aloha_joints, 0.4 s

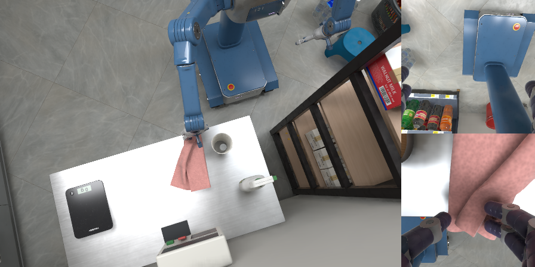R joints 138 30 75 -26 -60 78, 586 -444 41, 0 -1 -100, 7 -100 1, 37, tips 0 -28 146, 12 26 146, -12 26 147. L joints 168 0 140 0 -41 90, 307 225 34, -25 0 -97, 0 -100 0, 126, tips 0 75 145, 12 -74 147, -12 -74 147. Torso joints 664. Camera 832 -490 1396, -17 5 -98, 29 96 0
[2.928, -0.005, 2.442, 0.008, -0.715, 1.566, 1.00, 0.000, 0.075, 0.145, 0.012, -0.074, 0.147, -0.012, -0.074, 0.147, 2.417, 0.529, 1.315, -0.448, -1.053, 1.358, 0.29, 0.000, -0.028, 0.146, 0.012, 0.026, 0.146, -0.012, 0.026, 0.147, 0.664]

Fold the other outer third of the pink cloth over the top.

[2.928, -0.004, 2.442, 0.007, -0.714, 1.566, 1.00, 0.000, 0.075, 0.145, 0.012, -0.074, 0.147, -0.012, -0.074, 0.147, 2.420, 0.515, 1.329, -0.437, -1.044, 1.367, 0.29, 0.000, -0.028, 0.146, 0.012, 0.027, 0.146, -0.012, 0.026, 0.146, 0.664]
